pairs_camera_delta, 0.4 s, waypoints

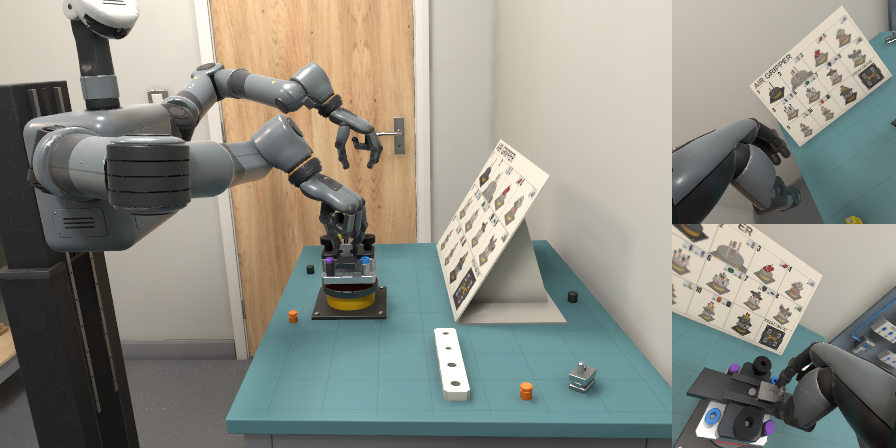R 17 33 1031, 6 93 36, 93 8 -37, 5, tips 15 32 123, 25 62 124, 6 45 63, -14 42 57. L 54 -148 1348, 6 96 28, -99 3 11, 41, tips 17 -18 124, 26 -76 125, 6 -76 125, -13 -40 66. Base. Camera 467, -6 -96 -28

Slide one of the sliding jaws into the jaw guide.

R: position x=+1 y=-1 z=-1 rotation rx=-0.1 ry=+0.2 rz=+0.0 grip=-5 thumb thumb_x=+5 thumb_y=+20 thumb_z=-7 index index_x=-1 index_y=-22 index_z=-9 middle middle_x=+0 middle_y=+0 middle_z=+0 ring ring_x=+0 ring_y=-1 ring_z=+1 | L: position x=+0 y=+0 z=+1 grip=-1 thumb thumb_x=+0 thumb_y=+0 thumb_z=+0 index index_x=+0 index_y=+0 index_z=+0 middle middle_x=+0 middle_y=+0 middle_z=+0 ring ring_x=+0 ring_y=+0 ring_z=+0 | base forward=+0 left=+0 turn_left=+0.0
